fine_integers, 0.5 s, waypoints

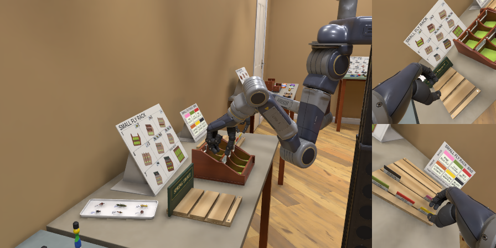R 475 -361 69, 8 1 -100, 100 2 8, 16, tips 15 31 124, 23 62 126, 6 62 126, -10 40 66, -21 39 60. L 376 393 220, 0 0 -100, -97 24 0, 24, tips 15 -27 124, 23 -66 126, 7 -66 125, -10 -40 66, -22 -39 59. Base. Camera 112 1344 576, 37 -89 -26, -93 -38 0
47533,-36103,6937,21669,22005,924,1590,1518,3139,12442,2343,6233,12572,590,6226,12557,-988,4005,6615,-2134,3910,5972,37620,39279,21957,-19334,24735,-28,2372,1487,-2730,12445,2345,-6608,12560,660,-6596,12546,-960,-4006,6604,-2170,-3929,5932,0,0,0

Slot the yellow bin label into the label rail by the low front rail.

47951,-35886,5035,21688,22037,704,582,1518,3639,12442,2343,5633,12572,590,5726,12557,-991,4004,6625,-2111,3912,5979,37621,39279,21957,-19337,24737,-36,2418,1483,-2671,12440,2284,-6674,12561,662,-6596,12547,-963,-4001,6547,-2158,-3930,5938,6,2,0
